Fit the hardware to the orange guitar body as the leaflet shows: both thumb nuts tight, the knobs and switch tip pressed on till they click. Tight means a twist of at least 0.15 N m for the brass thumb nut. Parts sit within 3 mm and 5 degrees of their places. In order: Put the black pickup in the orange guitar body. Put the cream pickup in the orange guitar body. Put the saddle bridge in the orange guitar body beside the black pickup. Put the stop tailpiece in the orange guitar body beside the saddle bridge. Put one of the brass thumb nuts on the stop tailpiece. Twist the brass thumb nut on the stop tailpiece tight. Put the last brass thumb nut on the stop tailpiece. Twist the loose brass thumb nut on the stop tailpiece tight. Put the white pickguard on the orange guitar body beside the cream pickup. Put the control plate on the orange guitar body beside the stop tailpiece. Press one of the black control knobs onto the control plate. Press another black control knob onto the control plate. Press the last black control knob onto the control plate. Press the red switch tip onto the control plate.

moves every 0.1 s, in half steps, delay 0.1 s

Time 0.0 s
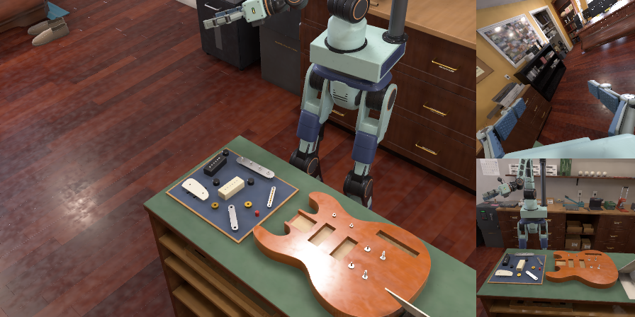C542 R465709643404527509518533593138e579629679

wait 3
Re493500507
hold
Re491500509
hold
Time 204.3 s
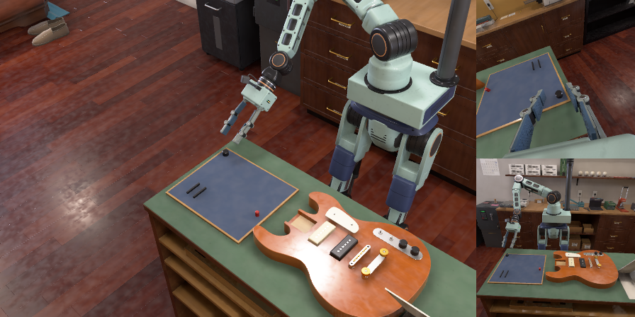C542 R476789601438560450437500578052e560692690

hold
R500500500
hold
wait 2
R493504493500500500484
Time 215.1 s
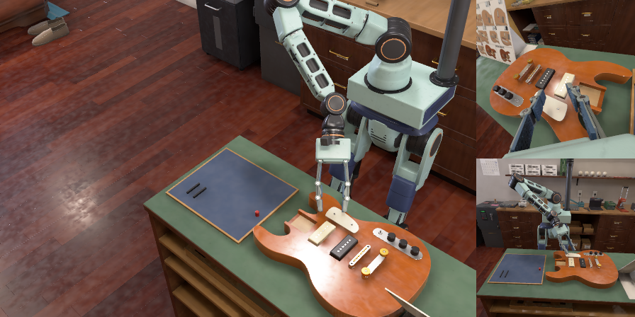C542 R544783511490564424401501513052e520685625

R406506544506530500500
R406506544504530501500
R406508544503530500500
R409512544504528498500
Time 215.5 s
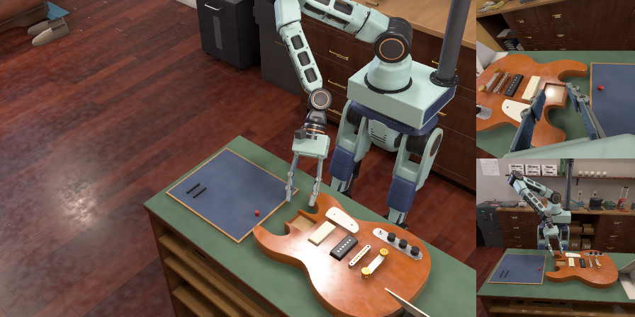C542 R521785522472567431407500538052e524681635

R414512541504522498500
R424512536503516500500
R435512530501510501500
R449512524
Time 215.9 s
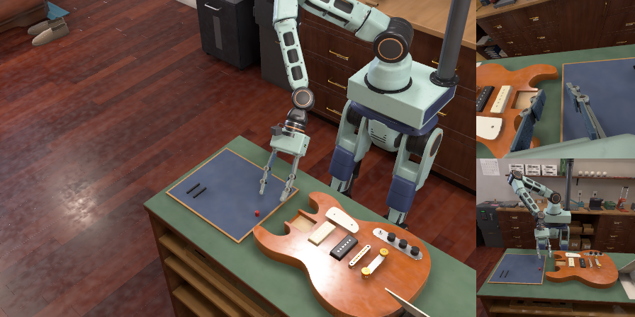C542 R506787529464568436413500549052e525681639

R467510516500502500500
R481506509
R492504503
R499502501
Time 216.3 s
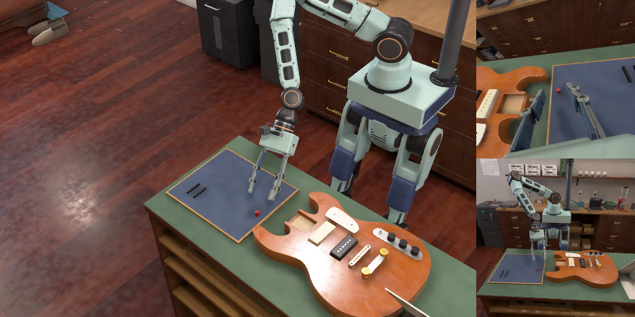C542 R499789533464568436413500550052e525682642

hold
hold
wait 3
R494504489500500500474
R488508478
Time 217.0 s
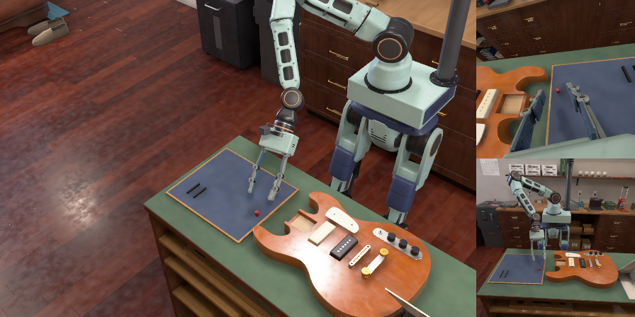C542 R499789532464568437413500550052e525683641

R482522470
R480536468
R488544481
R497544494
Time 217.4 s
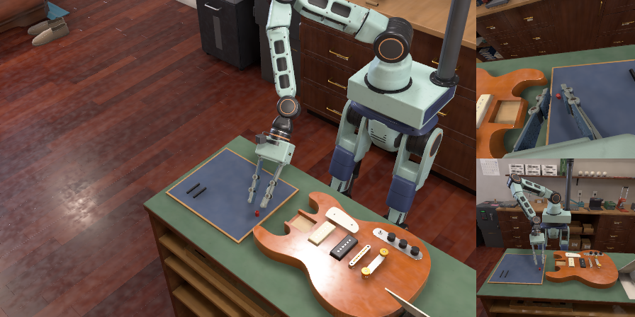C542 R496794527464568436413500550026e521687636

R500532500
R500520500
R500510500
hold
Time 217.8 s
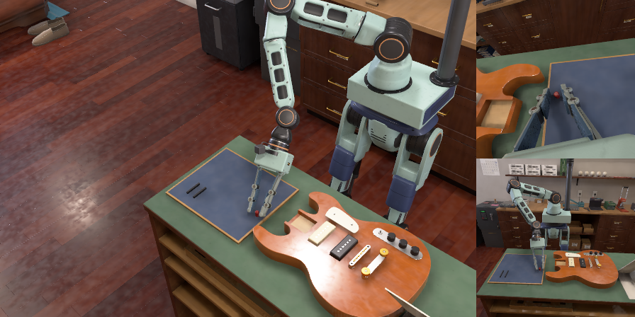C542 R495801526464568436413500550026e518695636

hold
R501500501500500500474
hold
hold
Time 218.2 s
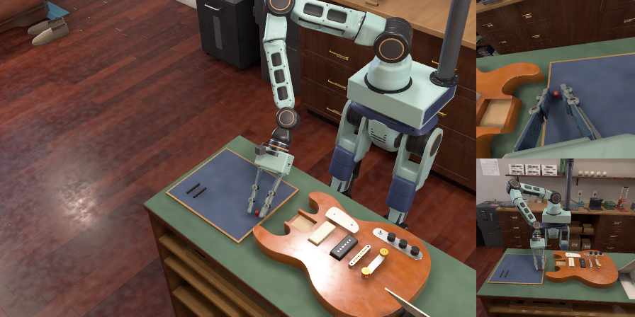C542 R495802526464568436413500550022e518696636

hold
hold
hold
R500498500
R500488500
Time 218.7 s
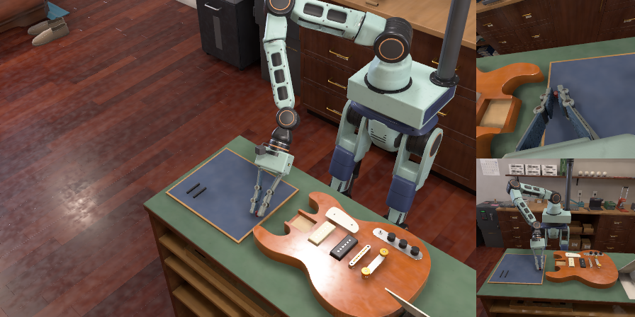C542 R495802526464568436413500550012e518696636

R500476500
R500462500
R499452499
R499460499
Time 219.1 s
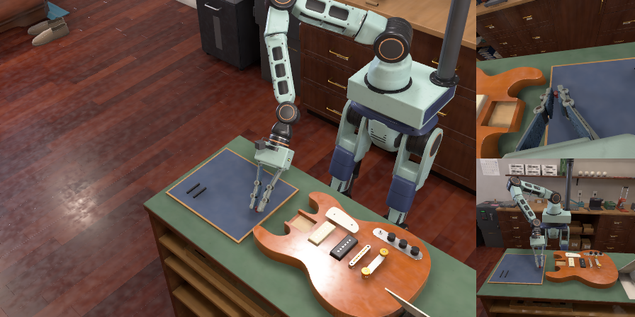C542 R495795526463568436413500550012e520691636

R500476500
R500488500
hold
hold
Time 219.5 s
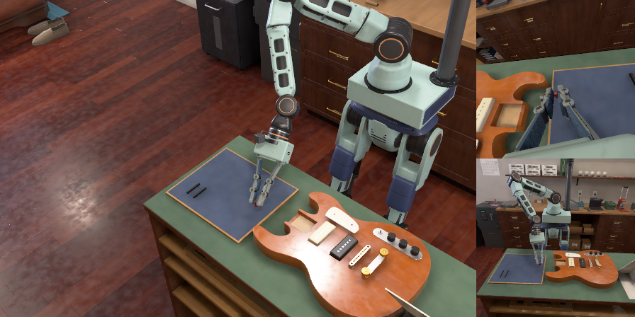C542 R495790526464568437413500550012e522684636

hold
R511496497
R526494492
R550490481500494500500e502484480
R574488472500486500500e503482476
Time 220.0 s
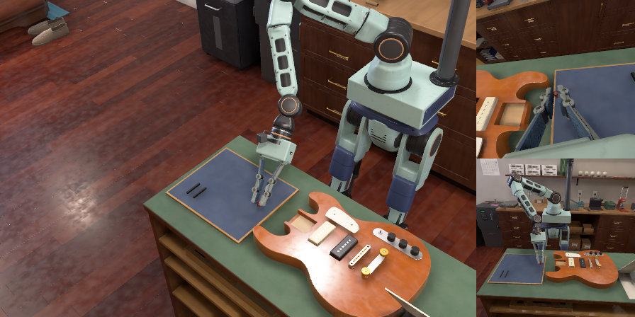C542 R498790525464568436413500550012e522684635

R586486470500478500500e503486481
R596488468500470500500e502490486
R599490465500464500500e501492482
R599492465500462500500e500494479
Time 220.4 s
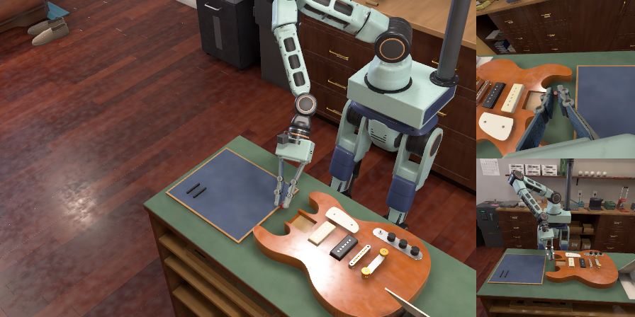C542 R516787519474568432407500536012e523680631

R599492465501462499500
R596494466500464497500
R597496467499462499500
R597498467500462500500
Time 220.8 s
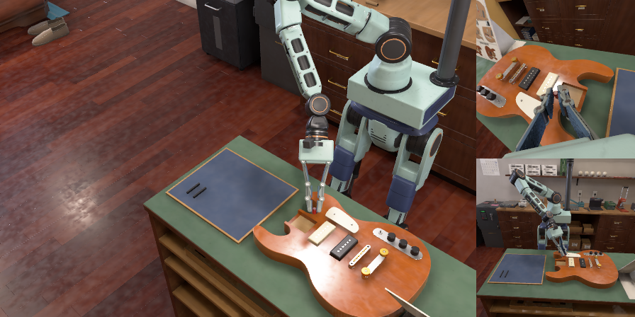C542 R538785511494568427400500509012e523679624

R597498467500464500500
R599500465499464499500
R595502470499468499500
R588506472500474500500
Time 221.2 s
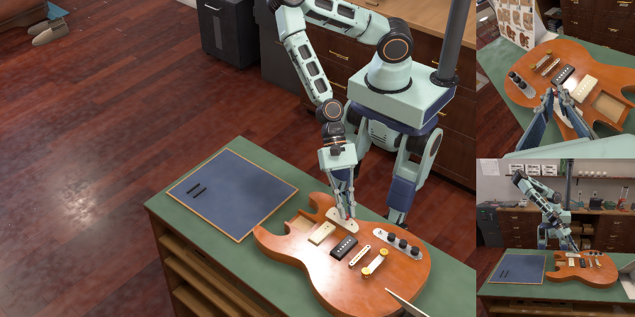C542 R559785504514568428402500481012e522679614

R574508475500484500500
R557508479
R539506487500498500500
R522504493
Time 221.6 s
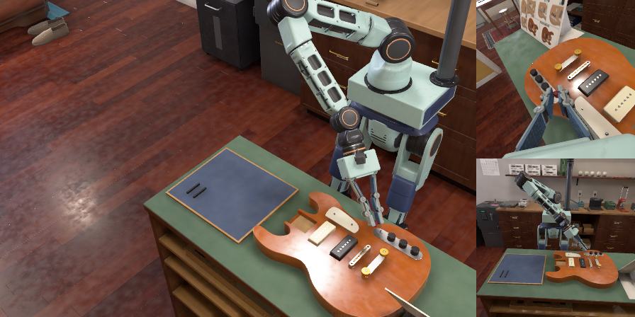C542 R576787498523568431405500468012e523681601

hold
R503502500
hold
hold
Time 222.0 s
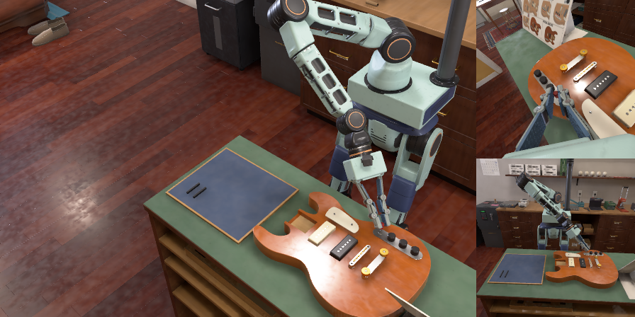C542 R579788497523568431405500468012e523682599

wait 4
R499504499
R499508499
R499510499
R499508499
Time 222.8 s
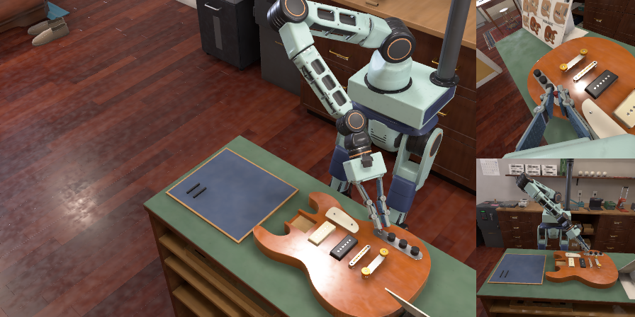C542 R579788497523568431405500468012e523683599

R500508500
R499510501
R499510501
R499510499
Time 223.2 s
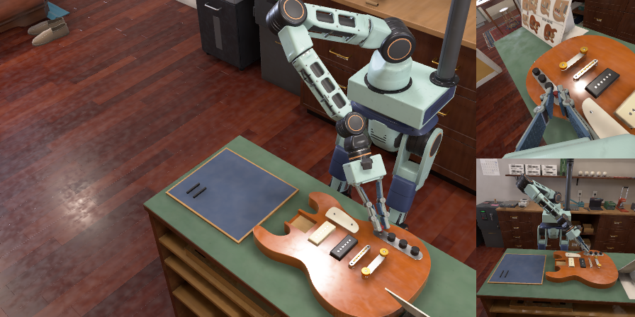C542 R579790497523568431405500468012e522685598

R499512499
R499512499
R499514499
R499514499503500500500
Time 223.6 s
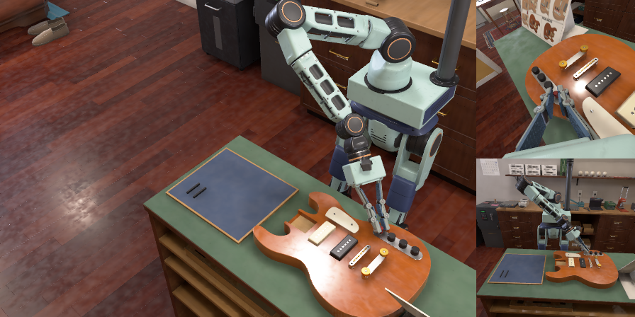C542 R579792497524568430405500468012e521687598

hold
hold
R500504500500500500514
R500500500500500500509
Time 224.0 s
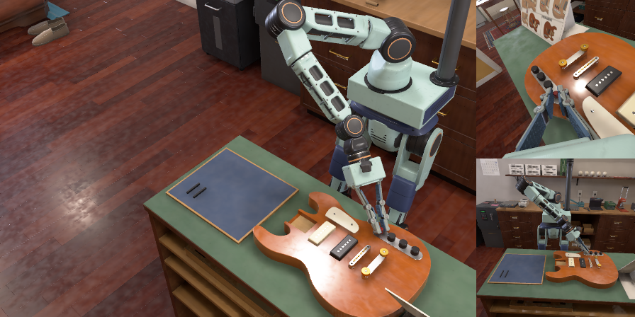C542 R579792497524568431405500467012e521688598

hold
hold
hold
hold
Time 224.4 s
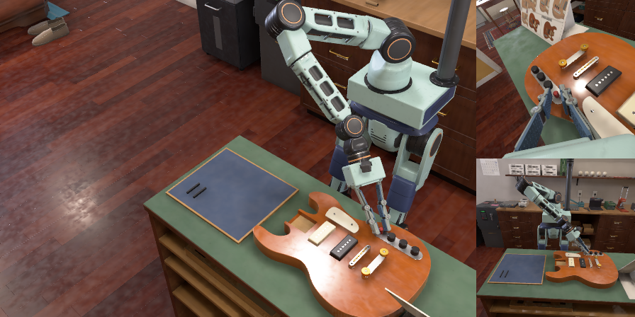C542 R579792497524568431405500467021e521688598

hold
R500490500
R500476500
R499458501
R497442506500500500529
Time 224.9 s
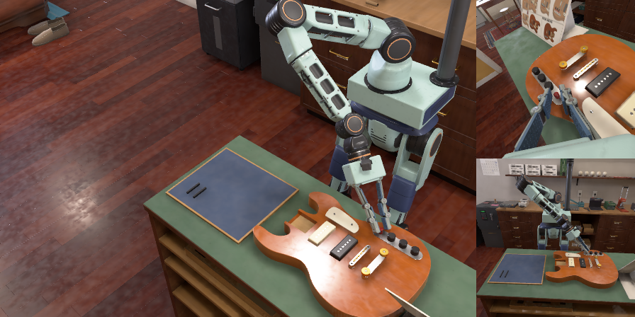C542 R579790497524568431405500467021e522685598

R494432516
R489432530
R486440539
R485448543
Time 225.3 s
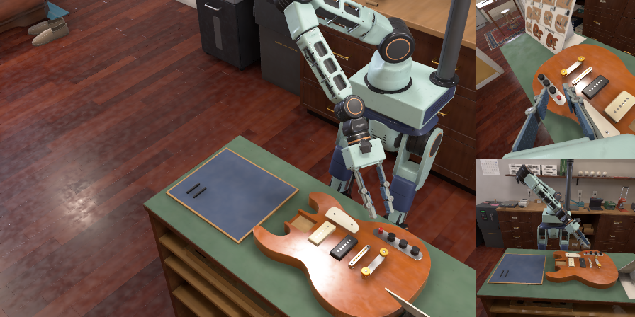C542 R577776501524568431405500467043e528670606

R486460539
R489470533500500500500
R491480522
R495488512
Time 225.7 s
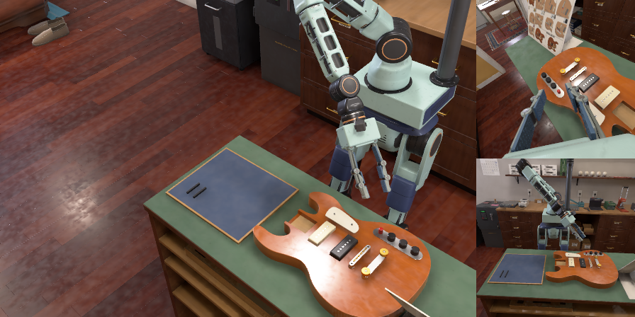C542 R575767509523569431405500468050e535660619

R499494504
hold
hold
hold
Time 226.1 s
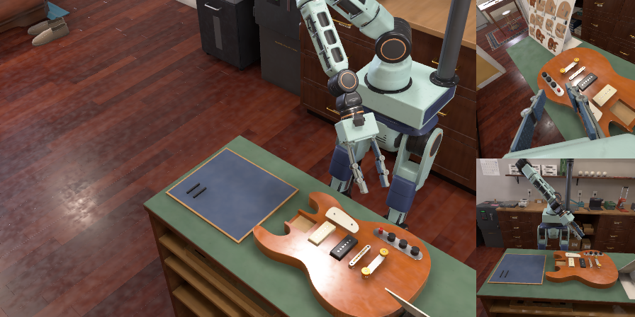C542 R574765511523569431405500468050e537659622

hold
hold
hold
hold
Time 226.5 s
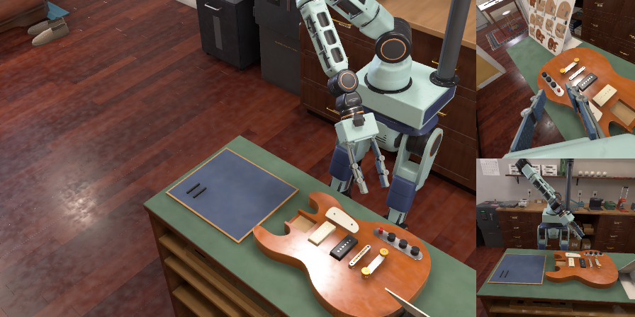C542 R574765511524569431405500468050e537659622

hold
hold
hold
hold
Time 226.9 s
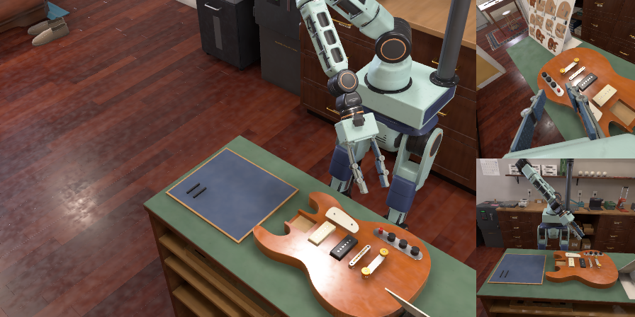C542 R574765511524569431405500468050e537659622

done
